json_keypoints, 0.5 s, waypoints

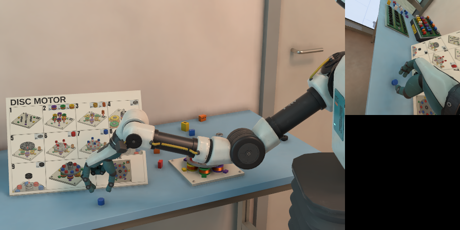R 703 -156 56, 0 0 -100, 100 -9 0, 32, tips 15 23 124, 24 70 125, 6 70 125, -10 40 66, -22 39 60. Base. Camera 452 1189 781, 3 -94 -35, -100 -3 -1
{"arm": {"points": [702.1, -155.8, 176.0, 676.8, -153.5, 55.9, 728.4, -158.2, 56.1], "thumb": [15.1, 23.3, 124.0], "index": [24.0, 70.4, 125.3], "middle": [5.8, 69.8, 124.9], "ring": [-10.1, 40.4, 65.7], "little": [-21.5, 39.4, 59.6]}, "base": [0.0, 0.0, 0.000]}

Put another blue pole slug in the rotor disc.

{"arm": {"points": [703.0, -156.8, 141.5, 678.2, -154.4, 21.3, 729.6, -159.0, 21.7], "thumb": [15.2, 23.2, 124.0], "index": [24.0, 70.5, 125.3], "middle": [5.8, 69.9, 124.9], "ring": [-10.1, 40.4, 65.3], "little": [-21.4, 39.7, 58.8]}, "base": [0.4, 0.5, 0.000]}
